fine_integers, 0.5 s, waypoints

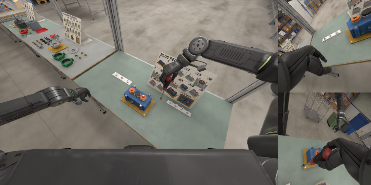R 458 -152 1163, -1 -1 -100, -20 98 0, 26, tips 12 20 104, 20 59 105, 5 58 105, -9 36 47, -18 36 42. L 421 323 1042, 0 0 -100, -99 17 0, 10, tips 13 -24 105, 13 -56 106, 5 -37 62, -9 -34 55, -18 -33 50. Base. Head 0 56. Camera 125 0 1550, 56 0 -83, 0 -100 0
45848,-15236,116344,3116,-31175,71,2613,1246,1981,10426,2004,5882,10516,532,5826,10540,-891,3619,4707,-1849,3551,4247,42134,32299,104243,20253,-24015,-40,991,1303,-2366,10498,1271,-5566,10574,537,-3668,6228,-855,-3392,5534,-1811,-3324,4970,0,0,0,5,9762

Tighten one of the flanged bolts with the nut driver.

50395,-7485,116942,6197,-30786,97,1159,1494,4122,9740,1848,4706,10210,507,4836,10215,-909,3640,4706,-1817,3553,4237,42131,32408,104209,20241,-24005,-20,963,1282,-2320,10497,1258,-5543,10567,528,-3596,6175,-857,-3387,5500,-1810,-3335,4966,0,-7,2,-22,9756
